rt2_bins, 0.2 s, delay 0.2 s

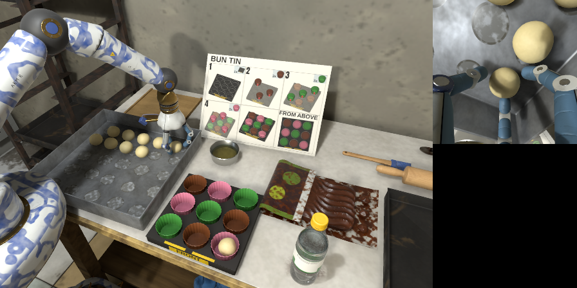R 578 -147 28, 0 0 -100, 100 8 0, 53, tips 0 -35 146, 30 17 147, -30 17 146. Base. Camera -77 -647 706, 68 35 -64, 44 -90 -3

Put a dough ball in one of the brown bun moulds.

0 128 128 128 128 128 128 190 128 129 128 125 127 128 130 128 128 128 128 128
